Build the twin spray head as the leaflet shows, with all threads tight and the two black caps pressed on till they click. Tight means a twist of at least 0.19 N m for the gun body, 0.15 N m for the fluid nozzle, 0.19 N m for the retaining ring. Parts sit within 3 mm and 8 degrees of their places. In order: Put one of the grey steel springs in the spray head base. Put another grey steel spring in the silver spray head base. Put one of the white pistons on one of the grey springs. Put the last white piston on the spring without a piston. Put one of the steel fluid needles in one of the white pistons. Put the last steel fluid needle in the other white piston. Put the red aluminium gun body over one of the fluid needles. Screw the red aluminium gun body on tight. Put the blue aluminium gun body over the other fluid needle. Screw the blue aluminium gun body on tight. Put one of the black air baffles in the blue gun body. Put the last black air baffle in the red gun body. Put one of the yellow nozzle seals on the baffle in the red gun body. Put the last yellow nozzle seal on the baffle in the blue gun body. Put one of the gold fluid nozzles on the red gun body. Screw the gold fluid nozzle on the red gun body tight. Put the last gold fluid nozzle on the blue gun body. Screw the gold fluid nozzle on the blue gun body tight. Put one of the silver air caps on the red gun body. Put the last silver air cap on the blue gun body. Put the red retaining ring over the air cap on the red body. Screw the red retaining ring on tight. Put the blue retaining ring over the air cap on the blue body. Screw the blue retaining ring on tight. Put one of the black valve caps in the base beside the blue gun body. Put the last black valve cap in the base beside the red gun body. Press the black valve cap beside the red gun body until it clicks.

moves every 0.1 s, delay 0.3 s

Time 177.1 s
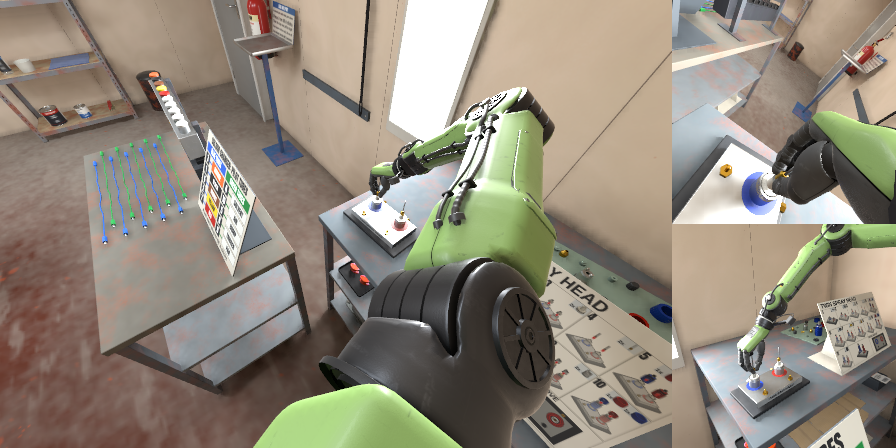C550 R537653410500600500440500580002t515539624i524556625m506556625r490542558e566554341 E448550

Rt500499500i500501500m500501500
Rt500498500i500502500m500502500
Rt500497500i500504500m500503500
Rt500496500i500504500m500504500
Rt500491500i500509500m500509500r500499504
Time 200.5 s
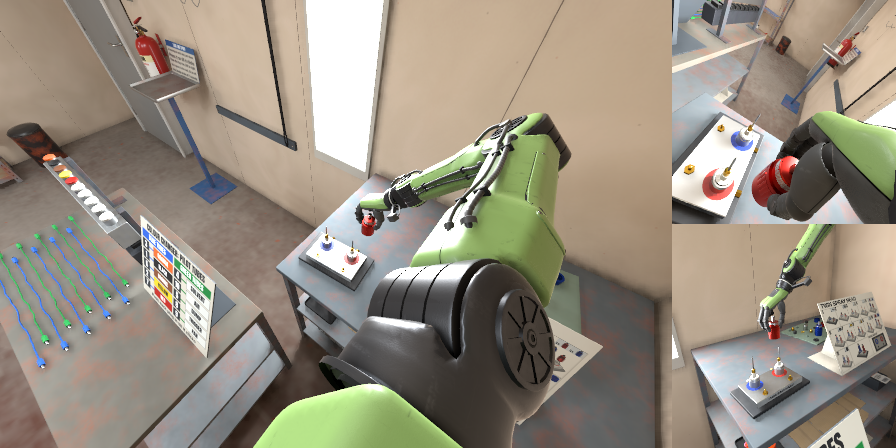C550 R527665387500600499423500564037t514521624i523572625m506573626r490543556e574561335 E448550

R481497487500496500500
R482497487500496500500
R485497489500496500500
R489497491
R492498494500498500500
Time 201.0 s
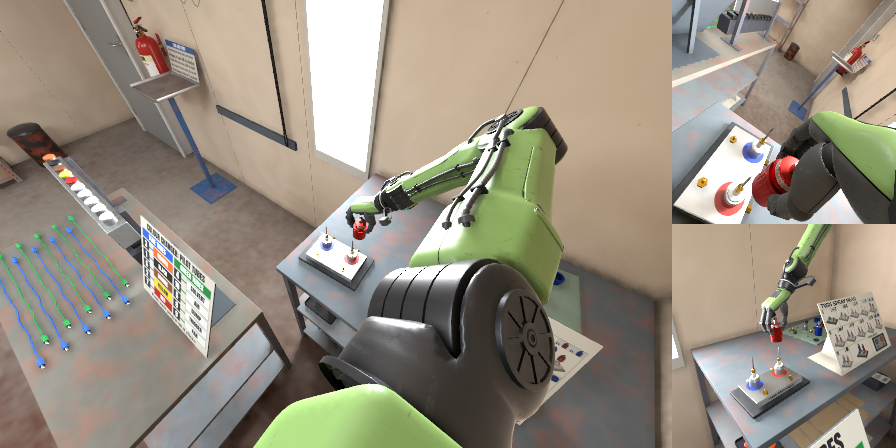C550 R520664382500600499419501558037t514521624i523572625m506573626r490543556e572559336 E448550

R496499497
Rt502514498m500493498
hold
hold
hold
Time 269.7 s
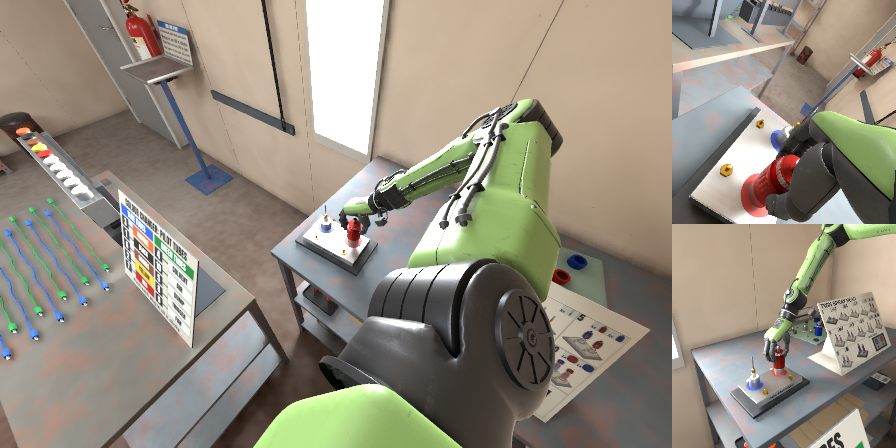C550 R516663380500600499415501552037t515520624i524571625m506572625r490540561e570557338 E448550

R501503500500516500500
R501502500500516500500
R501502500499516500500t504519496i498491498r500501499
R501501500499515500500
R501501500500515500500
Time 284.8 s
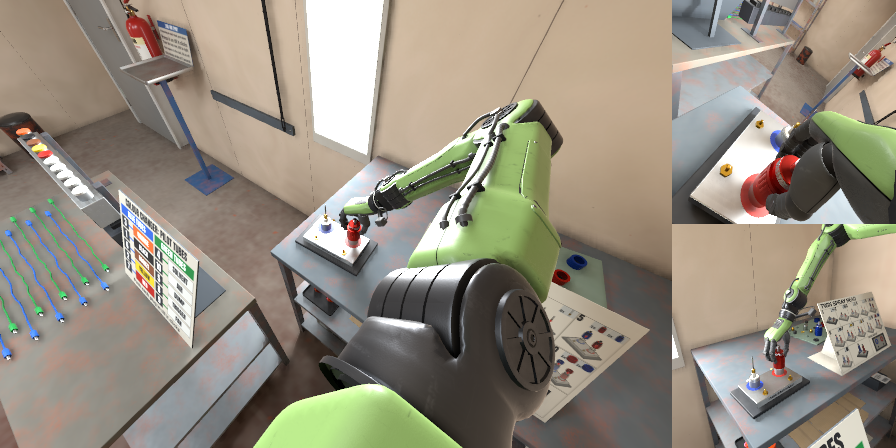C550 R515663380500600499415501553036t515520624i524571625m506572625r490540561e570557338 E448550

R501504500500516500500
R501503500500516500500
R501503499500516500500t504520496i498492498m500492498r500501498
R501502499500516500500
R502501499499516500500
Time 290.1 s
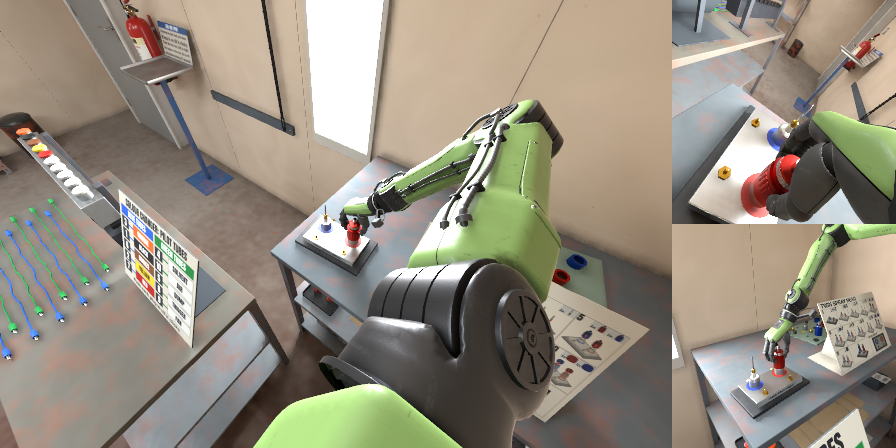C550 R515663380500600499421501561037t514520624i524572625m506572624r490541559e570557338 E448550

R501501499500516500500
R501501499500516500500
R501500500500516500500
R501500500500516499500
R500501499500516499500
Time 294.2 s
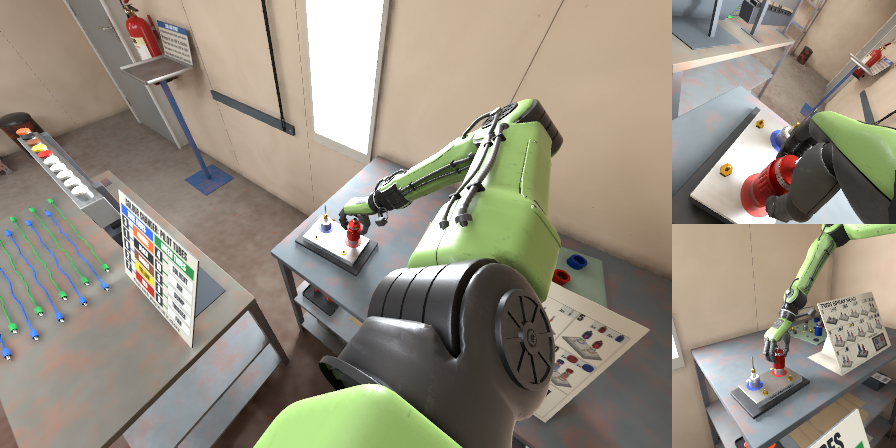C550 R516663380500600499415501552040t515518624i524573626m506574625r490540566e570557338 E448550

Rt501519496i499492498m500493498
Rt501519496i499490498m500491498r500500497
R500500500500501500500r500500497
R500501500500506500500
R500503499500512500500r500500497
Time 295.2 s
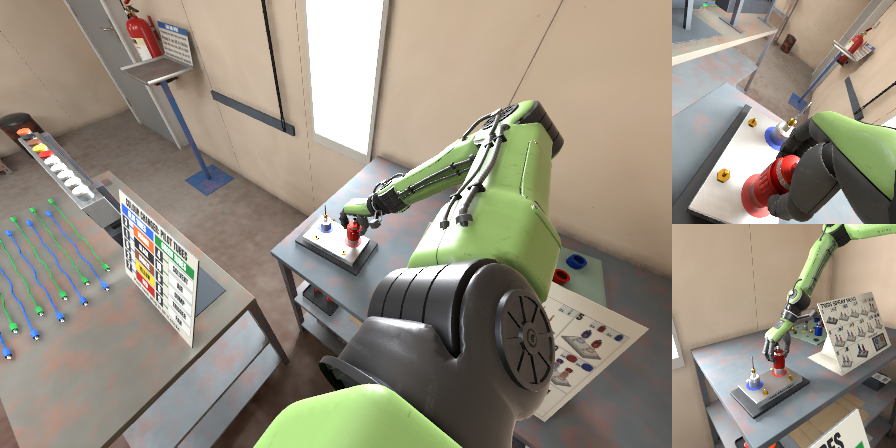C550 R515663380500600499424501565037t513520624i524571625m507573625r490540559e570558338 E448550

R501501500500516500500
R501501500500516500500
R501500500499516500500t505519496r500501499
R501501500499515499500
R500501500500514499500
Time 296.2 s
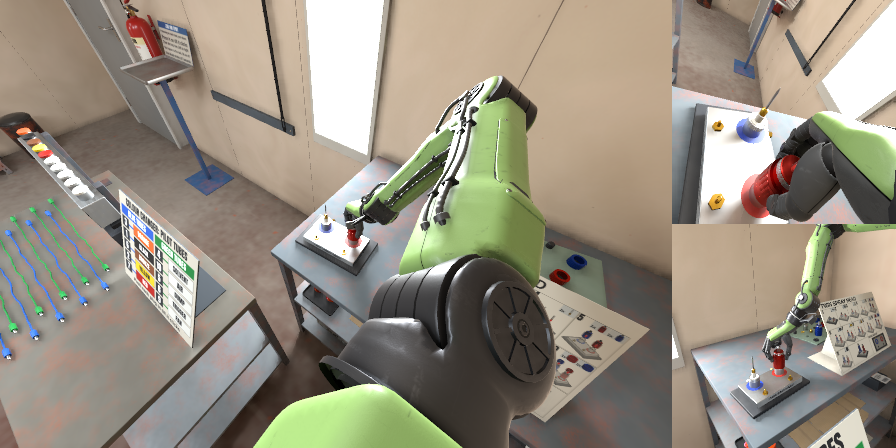C550 R516663380499600499465500594037t514520624i524571625m506572625r490543556e560552344 E448550

Rt500497500i500503500m500503500
Rt500496500i500504500m500504500
Rt501494500i500507500m500506500r500498505
Ri500506500m500505500r500499505
Rr500499506
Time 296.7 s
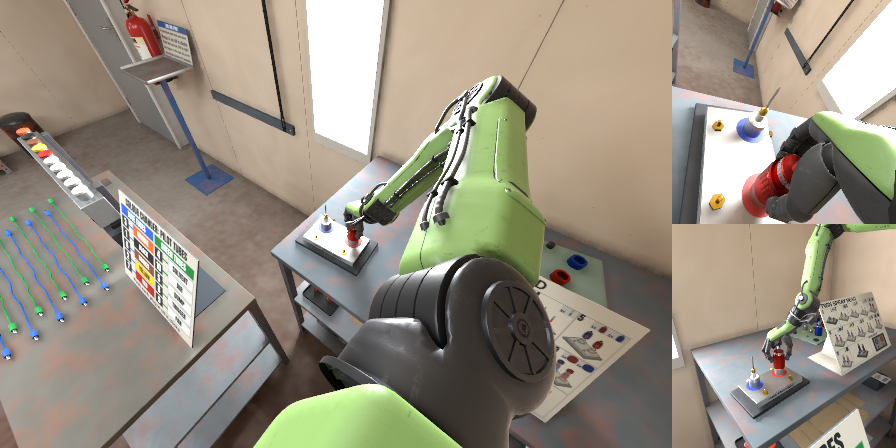C550 R516663380499600499465501594043t514517624i524575625m506576625r490543556e560552344 E448550

Rr500499505
R500500500500499500500r500499505
R500499500500492500500
R500499500500486500500
R500500500500482500500
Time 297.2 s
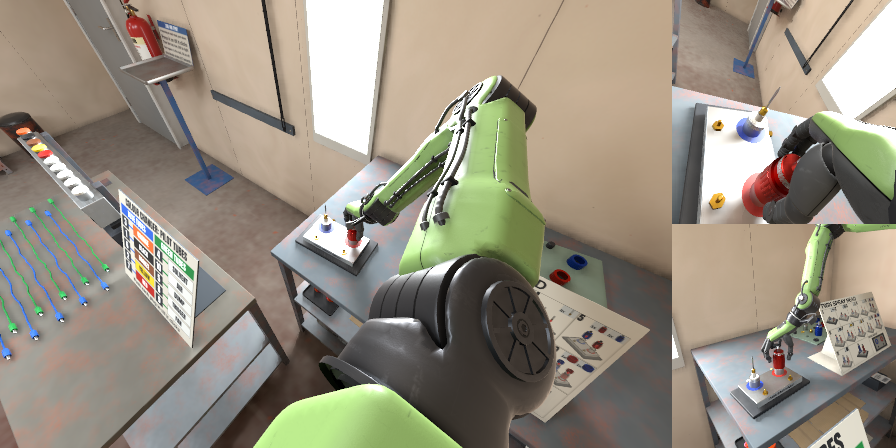C550 R516663380499600499465501594054t515512624i524581625m506581625r490541563e560552344 E448550

R500501500500481500500
R500501500500482500500m501501500
R500501500500482500500
R500500500500482500500
R500499500500482501500
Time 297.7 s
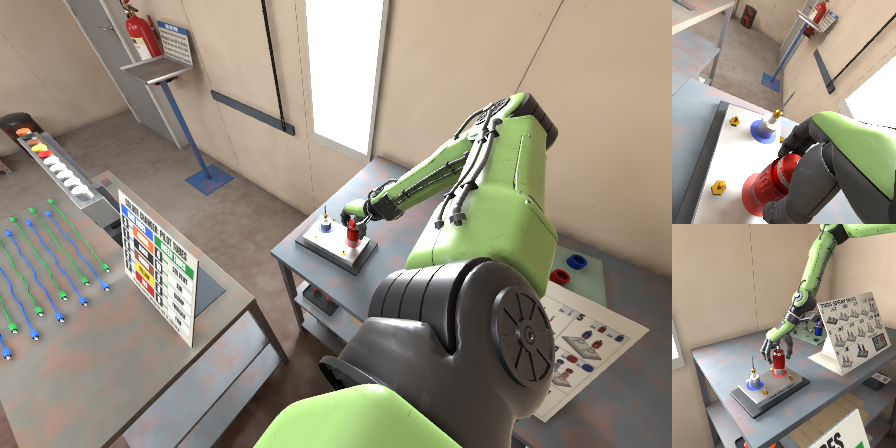C550 R515664380500600499441501581054t515512624i524581625m506581625r490540566e568556340 E448550

R500498500500482501500
R500497500500483500500
R500498501500489500500
hold
hold
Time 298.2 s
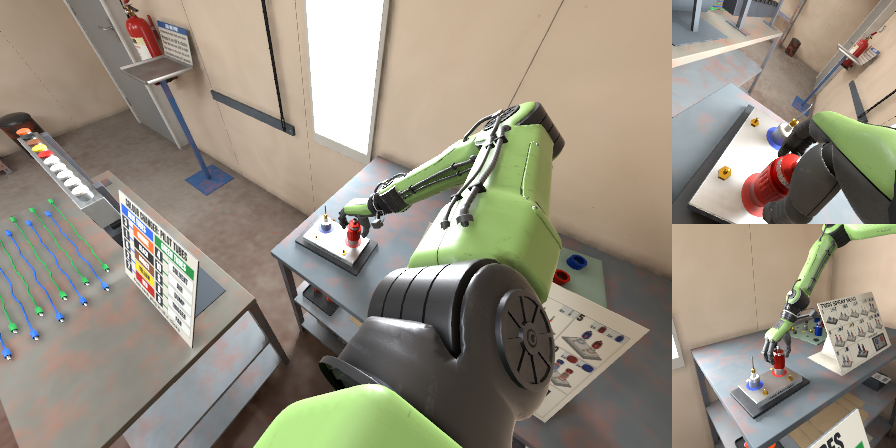C550 R516663380500600499418500558055t515512624i524581625m507582625r490540566e571558338 E448550

hold
Rt500505500i500496500m500496500
Ri500495500m500495500
Rt500505500i500495500m500495500
Rt500504500i500495500m500495500
Rt500504500i500495500m500495500
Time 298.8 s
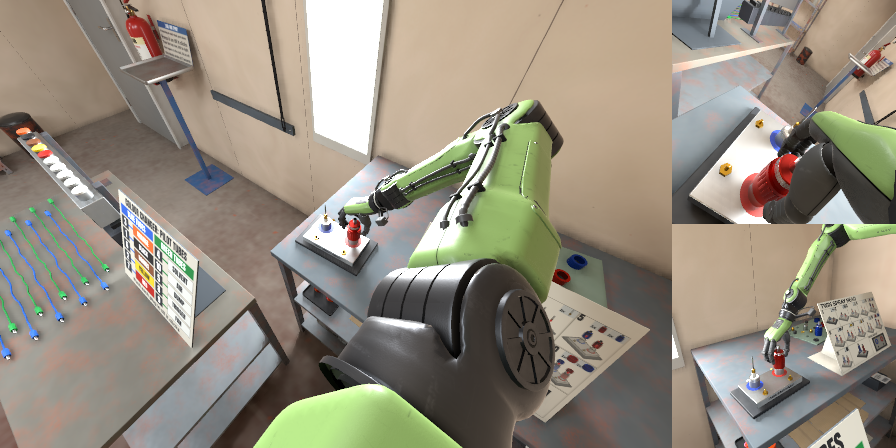C550 R516663380500600499415500552051t515514624i524579625m507580625r490540566e570557338 E448550

Rt500504500i500495500m500495500
Rt500504500i500499500m500495500
Ri499498500m500499500
Rt501510498i499494499m499496499r500500498
Rt501516496i499491498m499493497r500500497
Rt501513497i499493498m500494498
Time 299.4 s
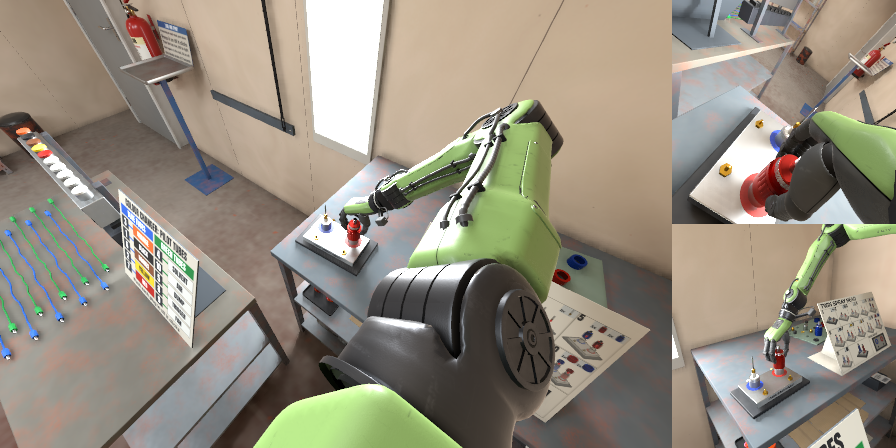C550 R516663380500600499415500552039t515519625i524573626m507573626r490540566e570557338 E448550

Rt501514497i499491498m500493498r500500497
Rt501514498r500500497
R500501500500506500500
R500502500500512500500t501515497r500500497
R500502500500515499500m500493498
R500502500500516499500t502518496i499491498m500492498r500501497
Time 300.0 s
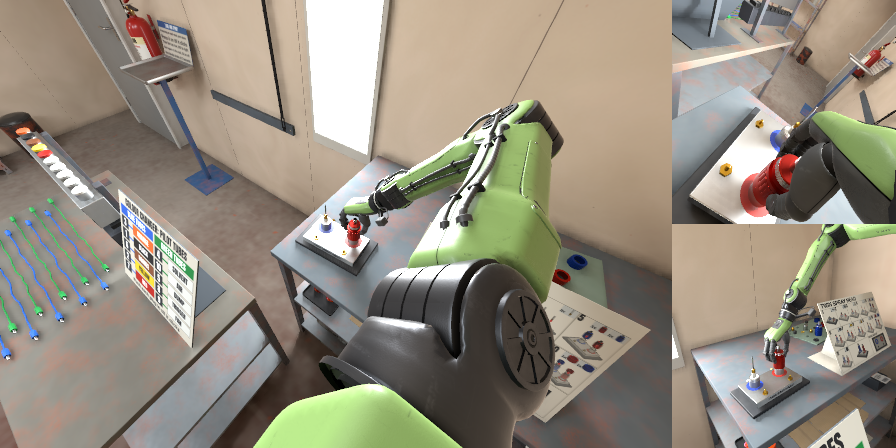C550 R516663380500600499415500552037t515520624i524572625m506572625r490541561e570557338 E448550

R500503500500516500500t503520496i499490498m500491498
R501502499500515500500
R501501499500515500500m500492498r500501499
R501501499500515500500
R500501499500516500500
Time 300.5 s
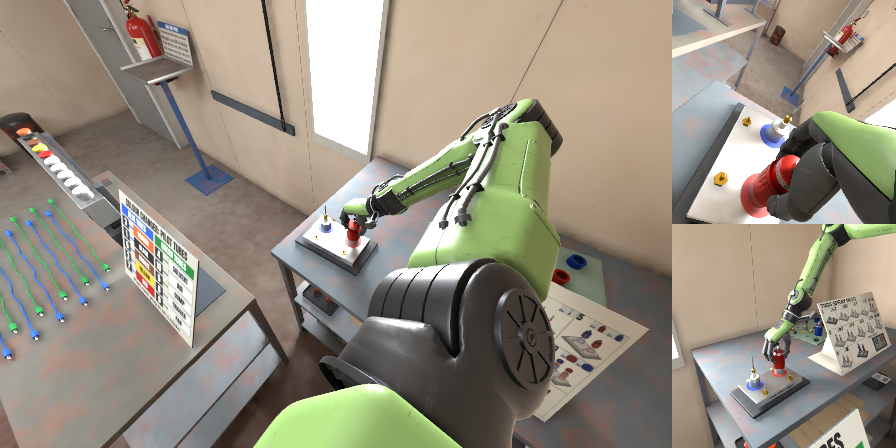C550 R515663381500600499430501572036t514519624i524571625m506571625r490541557e570557339 E448550

R500500499500516500500
R500500499499516500500
R500501499499515500500
R500501499500509499500
Rt504515497i499493499m500493498r500501500
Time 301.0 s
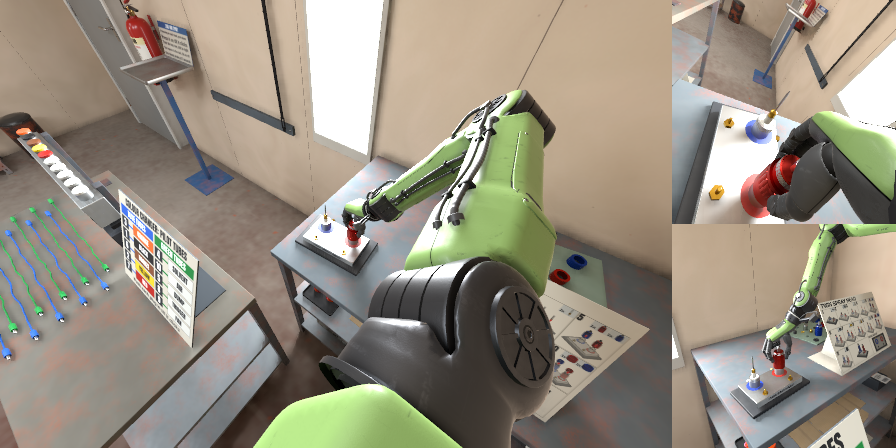C550 R515663380499600499452500588036t513520624i524571625m506571625r490542556e566555341 E448550

Rt501505500i499498500m500498500r500501500
Rt500499500i500501500m500501500r500499500
Rt500498500i500502500m500502500r500499500
Rt500497500i500503500m500503500
Rt500496500i500504500m500504500
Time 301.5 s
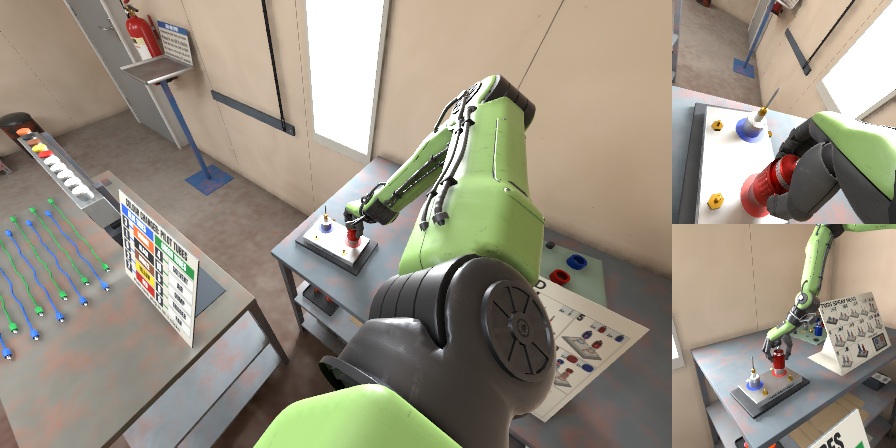C550 R516663380500600499464501593037t514520624i524572625m507572625r490543556e559551344 E448550

Rt501494500i500508500m500508500r500499504
Rr500498506
Ri499504500m500504500r500498506
Rr500499505
R500500500500499500500r500500504
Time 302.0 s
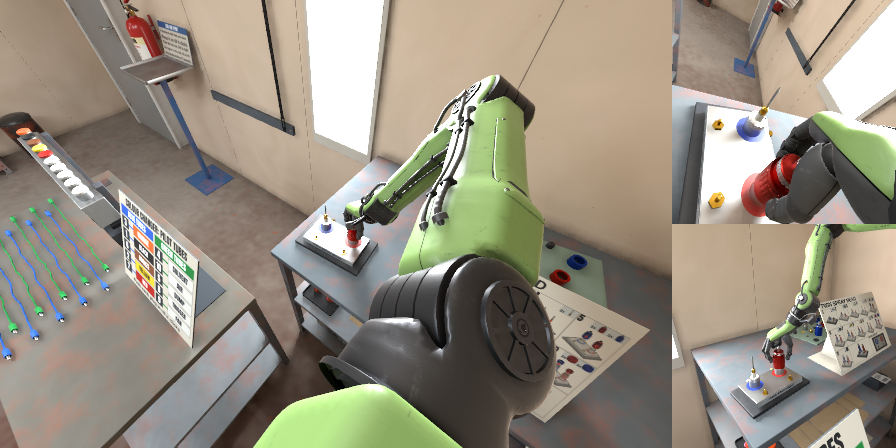C550 R516664380500600499464501593048t514514624i524578625m507578625r490542557e559551344 E448550

R500499500500493500500
R500499500500486501500
R500500500500482501500
R500501500500482500500
R499502500500482500500
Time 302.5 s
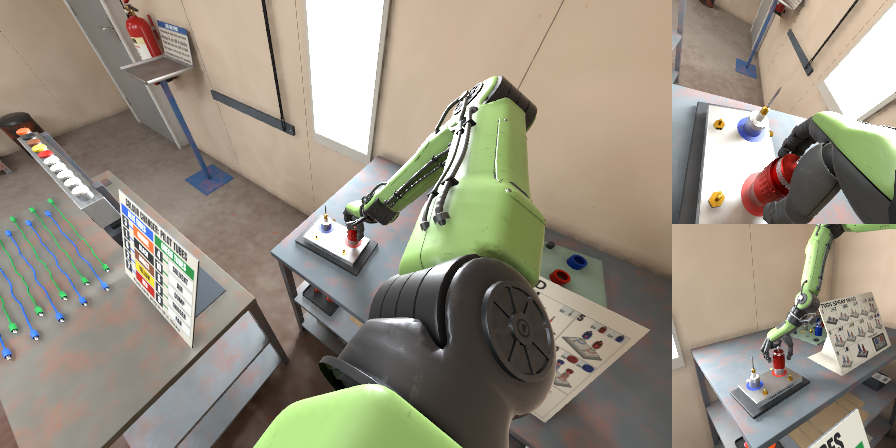C550 R516664380500600499461501592055t514512624i523582625m507582625r490540565e561552343 E448550

R499501500500482500500
R500500500501481500500
R500499499500481500500
R500498499500482501500
R500497500500483500500
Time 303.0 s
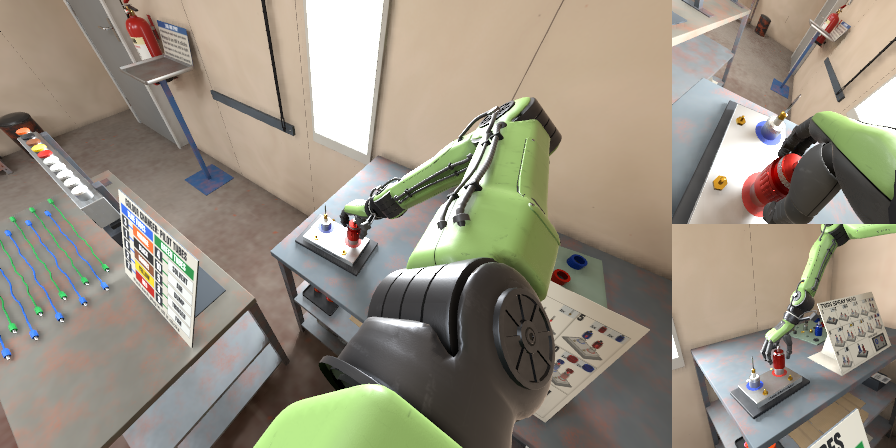C550 R516664380500600499434501575055t514512624i523582625m507582625r490540566e570557338 E448550

R500497500500489500500
hold
hold
Rt501504500i500496500m500496500
Rt501505500i500495500m500495500
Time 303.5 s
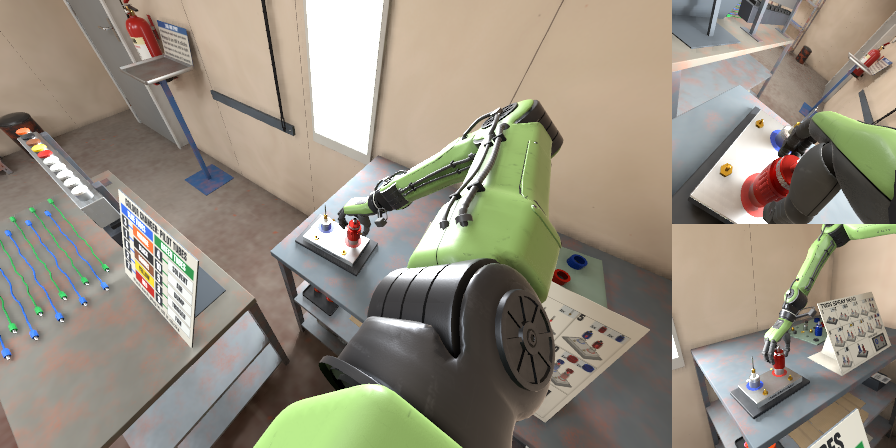C550 R515663380500600499415501552055t514512624i523582625m507582625r490540566e570557338 E448550

Rt500505500i500495500m500495500
Rt500504500i500495500m500495500
Rt500504500i500495500m500495500
Rt500504500i500495500m500495500
Rt499500500i500495500m500495500
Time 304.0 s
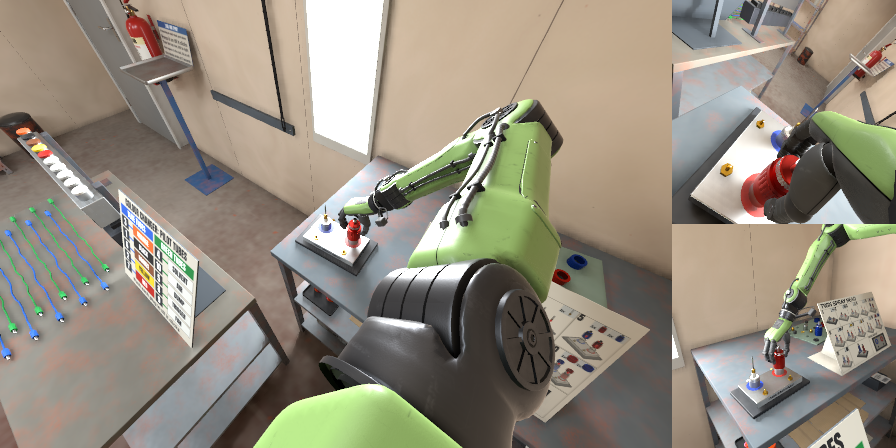C550 R515663380500600499414501552046t515516624i523577625m507577625r490540566e570557338 E448550

Rt500504499i500498499m500498499
Rt501512498i500495499m500495498r500500498
Rt502519496i499492498m499492497r500500497
Rt502519496r500500497
Rt501519496i499490498m500490497r500500497
R500500500500501500500m500490497r500500497
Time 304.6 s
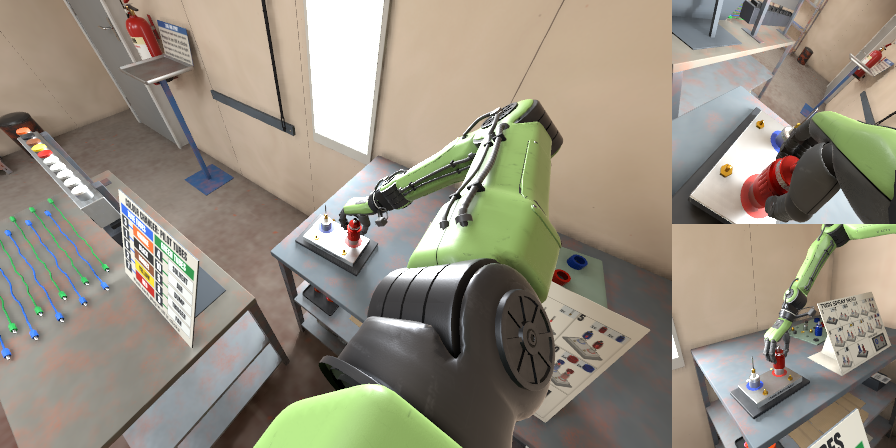C550 R515663380500600499414501552039t515519624i524572625m507573625r490540565e570557338 E448550

R500501500500506500500r500500497
R500502500500512500500r500501497
R500502500500515500500
R500502500500516500500
R501502500500516500500t503519496r500501498
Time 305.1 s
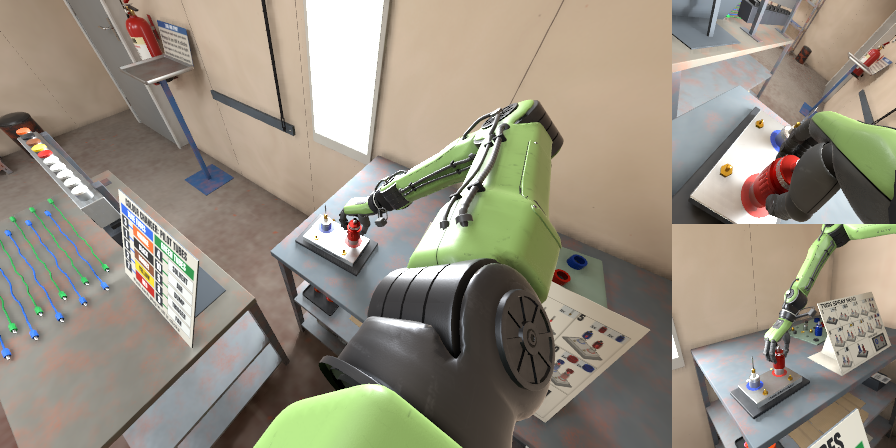C550 R515663380500600499416501555037t515520624i524572625m506572625r490540560e570558338 E448550

R501502500500516500500
R501502500500516500500
R501501500500515499500r500501499
R501500500500515499500
R501500500500516500500
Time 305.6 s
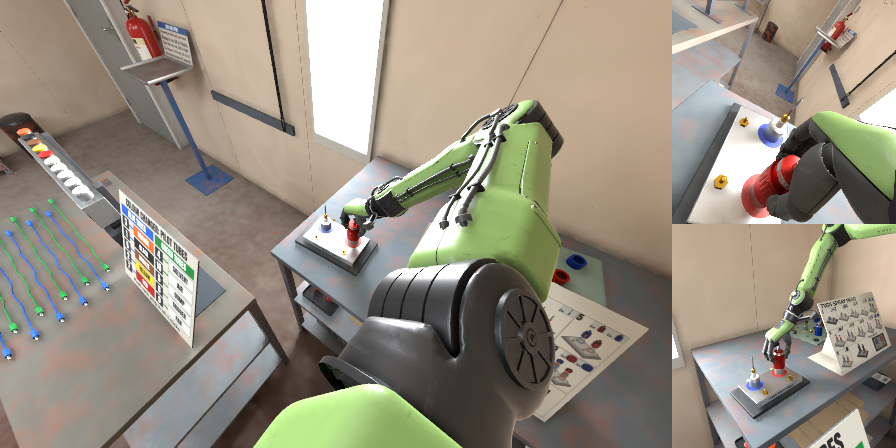C550 R515663380499600499434500575037t514520624i524571625m506572625r490542557e570557338 E448550

R501500500499516500500
R500501500499515500500
R500501500500509500500
Rt502514498i499493499m500493499
R500501499500501500500t501505500i500498500m500498500
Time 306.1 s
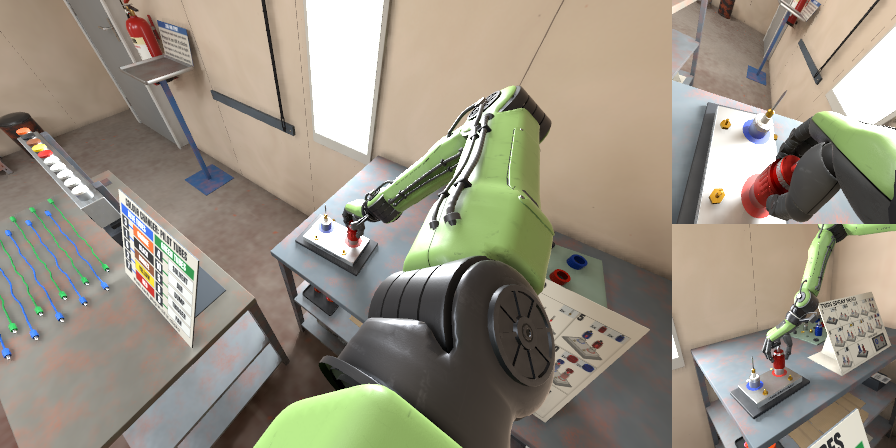C550 R516663380499600499457501590037t515520624i524571625m506572625r490543556e564553342 E448550

Rt500499500i500501500m500501500
Rt500498500i500502500m500502500
Rt500497500i500503500m500503500
Rt500496500i500504500m500504500
R501500500t501494500i500508500m500507500r500498504
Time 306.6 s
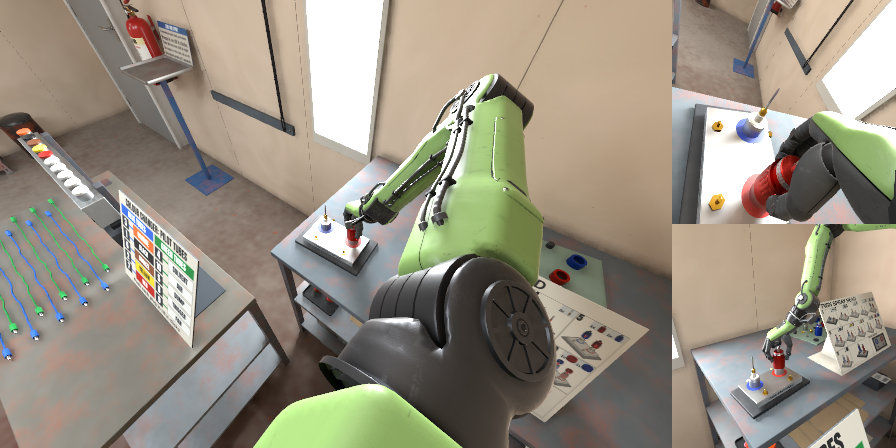C550 R515663380499600499465501594039t514519624i524572625m507573625r490543556e559551344 E448550

Rr500497506
Rr500498508
hold
R499500500500499500500r500500504
R500499500500492500500
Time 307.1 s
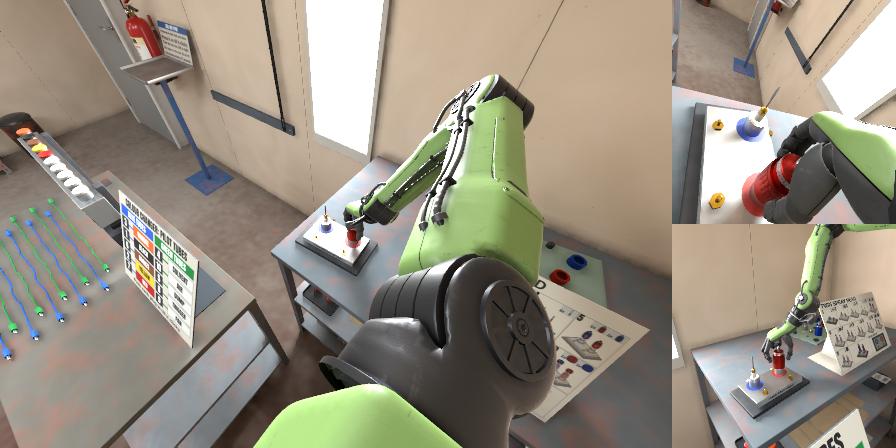C550 R516664380499600499465501594053t515512624i524580625m507581626r490541559e559551344 E448550

R500499500501485500500
R501500499501482500500
R501502499500482500500
R499502500500482500500
R499501500500482500500
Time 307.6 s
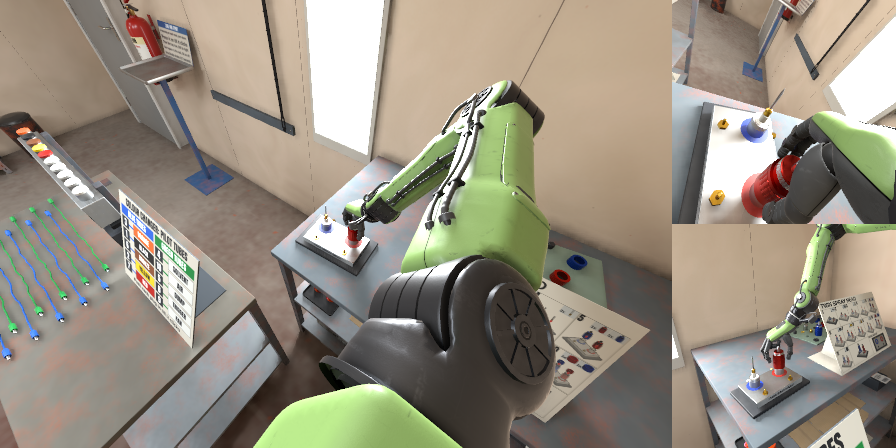C550 R516663380500600499455501589055t515511624i524582625m507582626r490540566e564553342 E448550

R499500500500482501500
R500499500500482501500
R501497500500482500500
R500496500500483500500
R499497500500489500500
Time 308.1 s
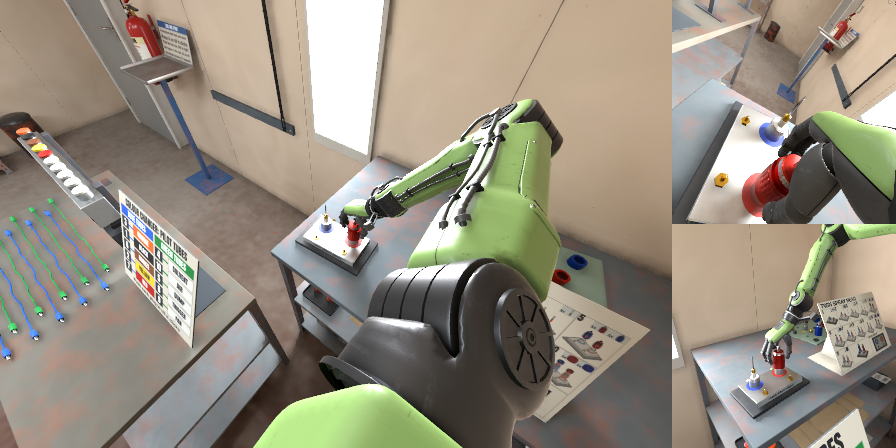C550 R516664380500600499429501570055t515511624i524582625m507582626r490540566e571558338 E448550

R499499500
hold
hold
Rt500505500i499495500m500495500
hold
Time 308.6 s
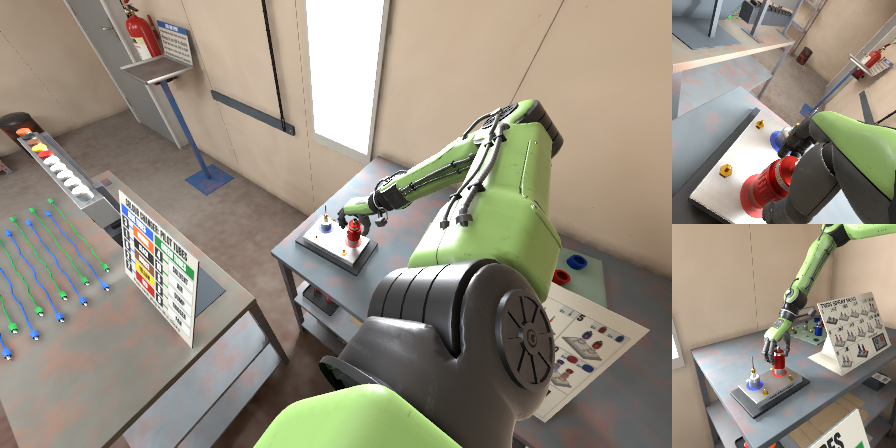C550 R515663380500600499415501552055t515511624i524582625m507582626r490540566e570557338 E448550

Rt500505500i500495500m500495500
Rt500504500i500495500m500495500
Rt500504500i500495500m500495500
Rt500504500i500495500m500495500
Rt500504500i500495500m500499500
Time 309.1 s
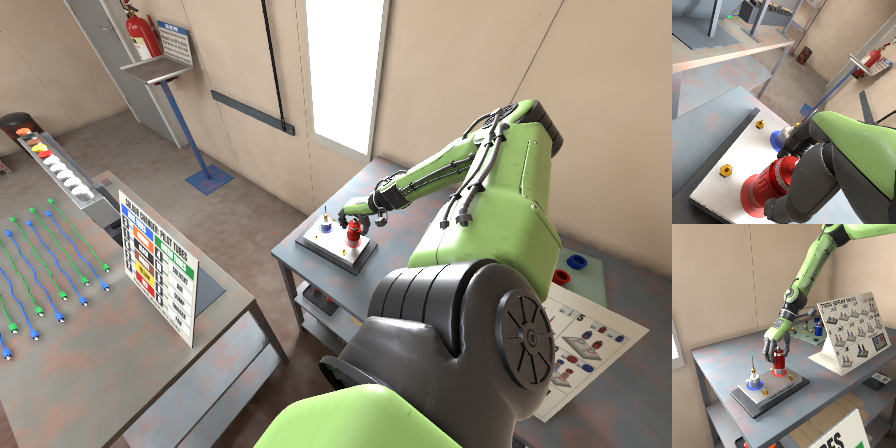C550 R515663380500600499415501552047t515515624i523577625m507577626r490540566e570557338 E448550

Ri500498499m500498499
Rt500510498i499496499m500494498r500501498
Rt501516496i499493498m499491497r500500497
Rt501513497i499494499m500493498r500500497
Rt501513498i499493499m500492498r500500497
R500501500500503500500r500500497
R500502500500509500500t501514498i499492499r500500497
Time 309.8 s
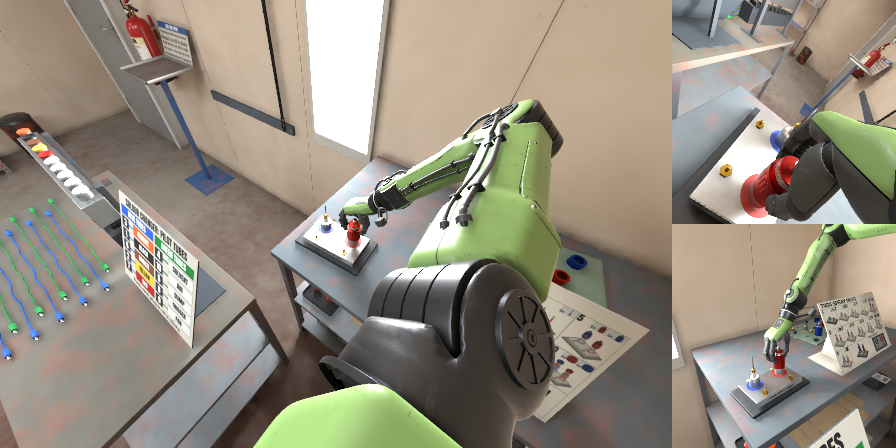C550 R515663380500600499415501552037t515520624i524572625m506572625r490541564e570557338 E448550

R500503500500513500500r500500497
R500503499500515500500t502517497m499492498r500501497
R500503499500516500500t502519496i499492498m499491497
R501503499500516500500t503520496r500501498
R501503500500516500500r500501499
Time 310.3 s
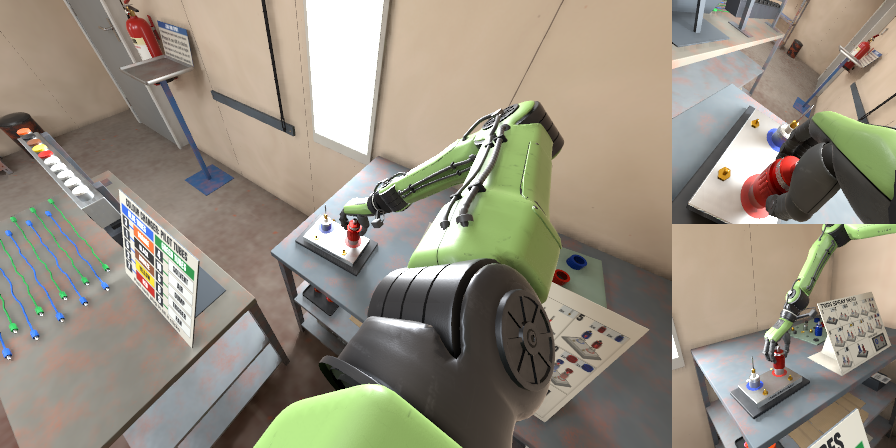C550 R515663380500600499419500559037t515519624i524571625m507572625r490540560e571558338 E448550

R501502500499516500500r500501499
R501501499499515500500
R502501500499515500500
R502501499500516499500
R502501499500516499500
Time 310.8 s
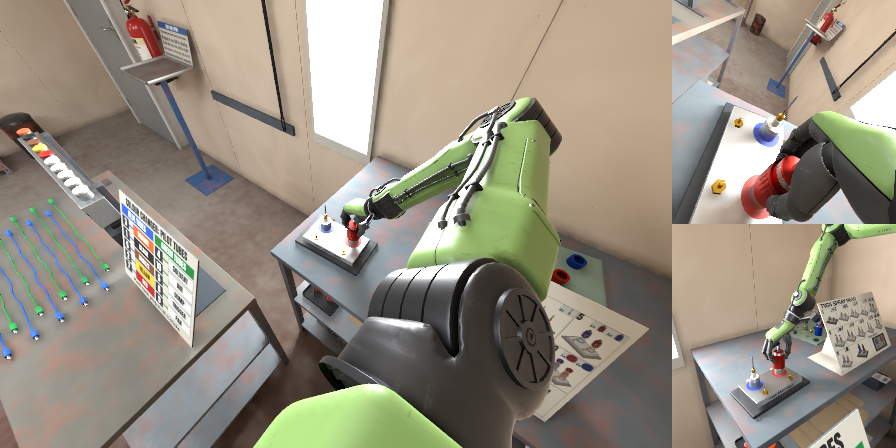C550 R515663381499600499441500580036t514519624i523570625m506571625r490542556e569556340 E448550

R501502499500512500500
R501502499500506500500
Rt501510498i499495499m500495499
Rt501500500i500499500m500499500
Rt500498500i500501500m500501500
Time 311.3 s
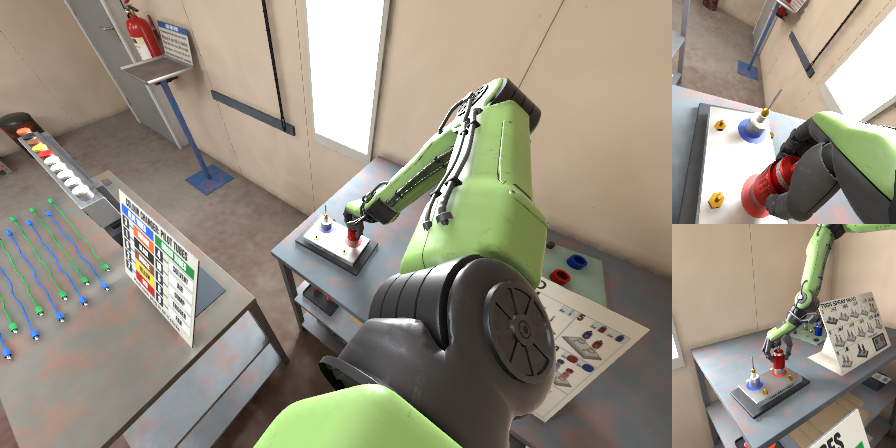C550 R516663380499600499463501593036t515520624i524571625m506572625r490542556e561552344 E448550

R501501499t500497500i500503500m500503500
Rt500497500i500504500m500504500
Rt500493500i500508500m500508500r500499502
Rt500495500i500507500r500499505
Rr500499505
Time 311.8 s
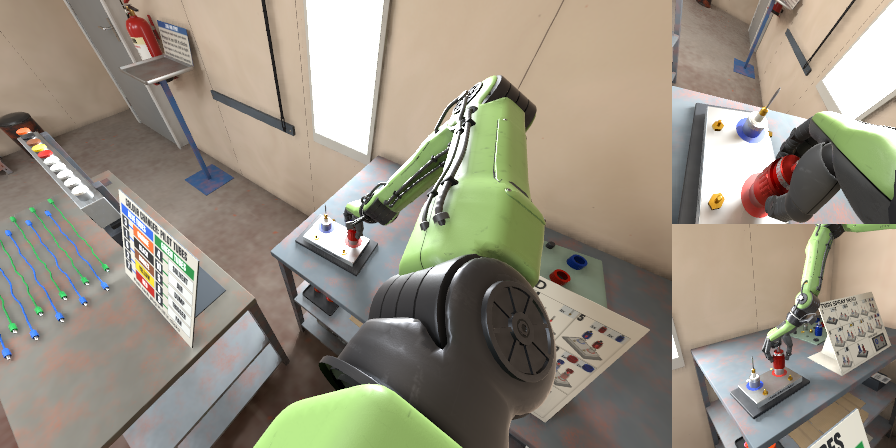C550 R516663380500600499464501593041t515518624i524573625m506574625r490542556e560552344 E448550

Rr500499506
Rr500499505
R500500500500497500500m501500500
R500499500500490500500r500500502
R500500500500484500500
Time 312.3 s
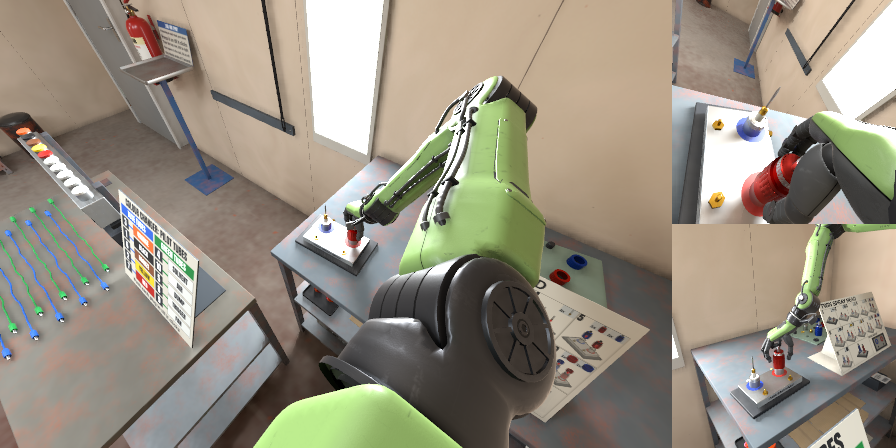C550 R516663380500600499464501593054t515512624i524581625m506582625r490541562e560552344 E448550

R500501500500481500500
R500501500500481501500
R499501500500481501500
R499500500500482500500
R499499500500482500500
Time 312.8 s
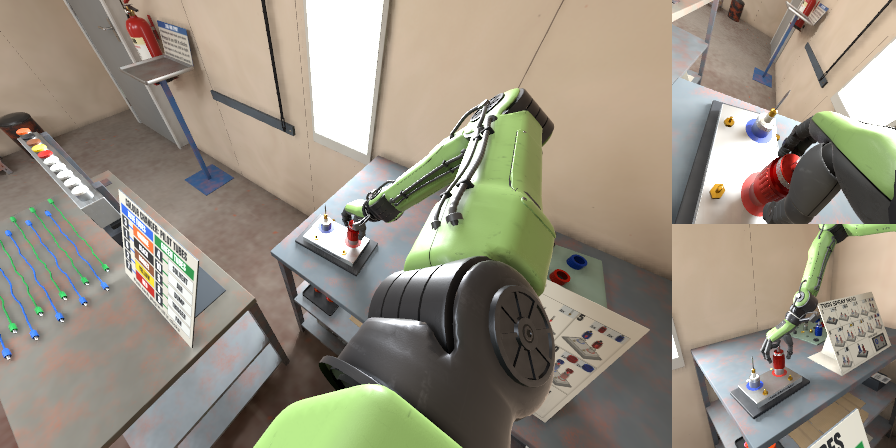C550 R516664380500600499447501585055t515512624i524581625m507582625r490540566e567555340 E448550

R500498500500482500500
R500497500500482500500
R500497500500486500500
R500498500500493500500
hold
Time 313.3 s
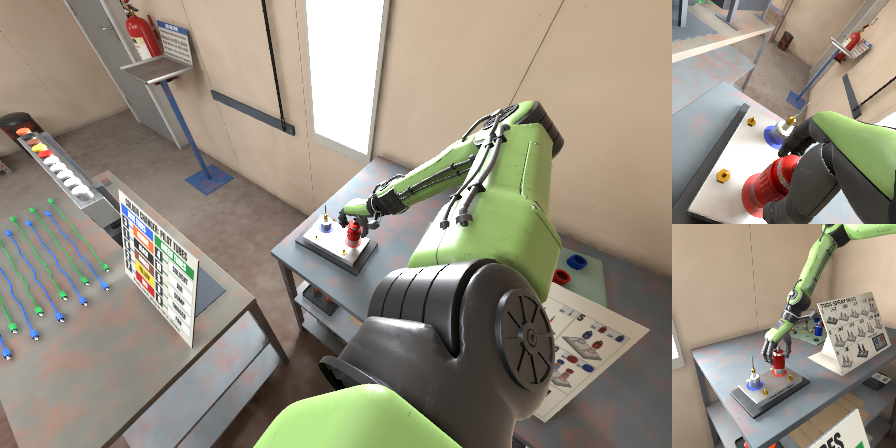C550 R515664380500600499422501563055t515512624i524581625m507582625r490540566e571558338 E448550

hold
Rt500505500i500496500m500496500
Ri500495500m500495500
Rt500505500i500495500m500495500
Rt500504500i500495500m500495500
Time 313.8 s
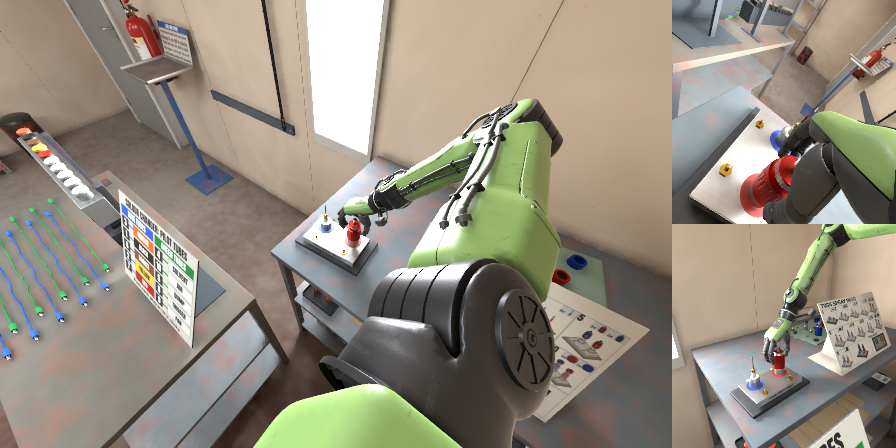C550 R515663380500600499415501552055t515512624i524581625m507582625r490540566e570557338 E448550

Rt500504500i500495500m500495500
Rt500504500i500495500m500495500
Rt500499500i500499500m500495500
Rt500504500i500498500m500499500
Rt501512498i499495499m499496498r500500498
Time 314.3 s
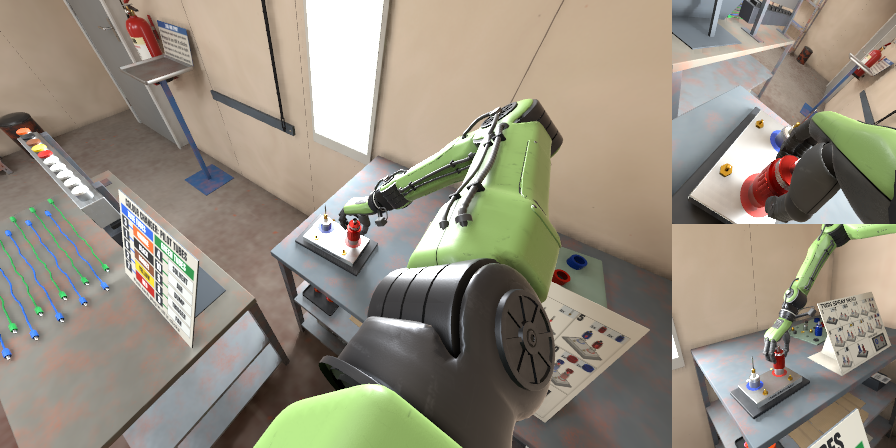C550 R515663380500600499415501552040t515518624i524573625m507573625r490540566e570557338 E448550

Rt502519496i499492498m499493497r500500497
Rt502519496i499492498m500492497r500500497
Rt502519496i499490498m500491498r500500497
R499500500500501500500r500500497
R500501500500506500500r500500497
R500503500500512500500r500500497
R500503500500515500500
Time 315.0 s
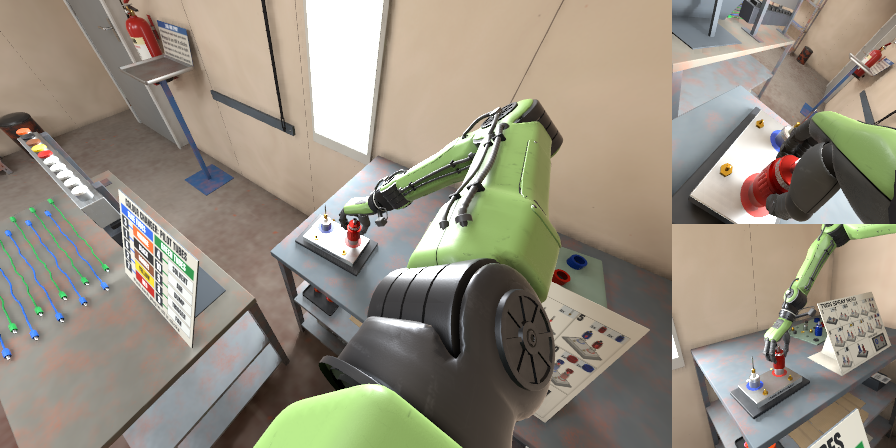C550 R515663380500600499415501552037t515520624i524572625m506572625r490540562e570557338 E448550

R500503499500515500500r500501497
R500503499500515500500
R500503499500516500500
R501502499500516500500r500501499
R501501499499516500500
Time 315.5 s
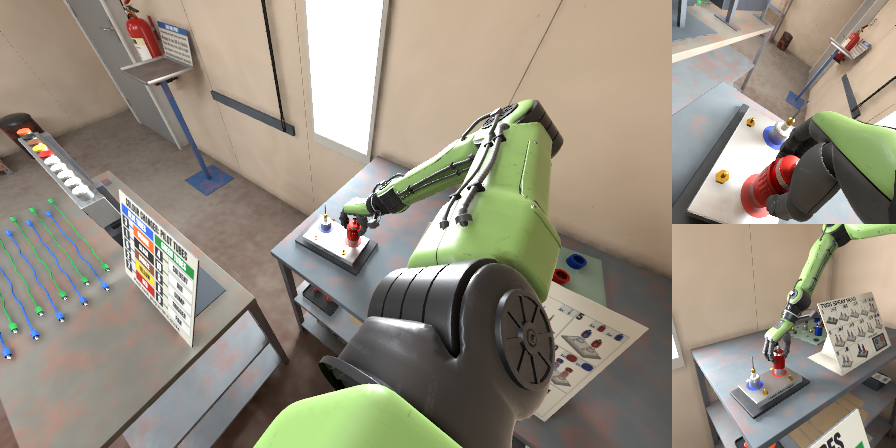C550 R515663381500600499426501567037t514520624i524571625m506572625r490541558e570557339 E448550

R501501499499516500500
R501501499500515500500
R501501499500515500500
R500501499500515500500
R500502499499510500500
